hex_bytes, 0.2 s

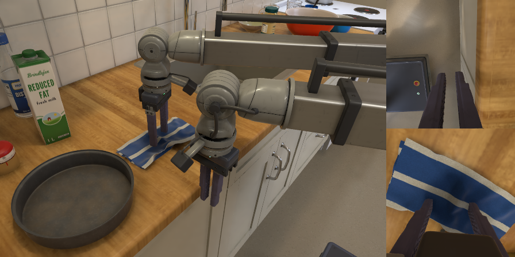R -76 458 593, -1 100 0, 34 0 94, 52. L 46 458 389, 0 100 0, -78 0 62, 14. Camera 1398, 2 59 81, 100 -3 0

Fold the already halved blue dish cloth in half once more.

80C83F8007FA7FFA92583800800800800800800D4C
